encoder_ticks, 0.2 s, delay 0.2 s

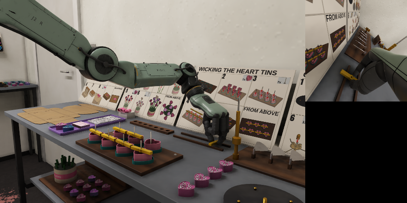R joints 10 49 40 -41 -86 87, 746 -257 27, -1 -7 -100, -9 -99 7, 5, tips 20 39 148, 21 73 150, 8 53 89, -13 48 79. Torso joints 669. Base. Camera -26 -736 329, 68 71 -19, 72 -70 0
2162,2602,2501,1582,1073,3039,5,20,39,148,21,73,150,8,53,89,-13,48,79,669,0,0,2048

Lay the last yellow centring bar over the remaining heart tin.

2162,2602,2497,1582,1076,3043,2,19,42,148,21,70,150,8,53,89,-13,48,79,669,0,0,2048
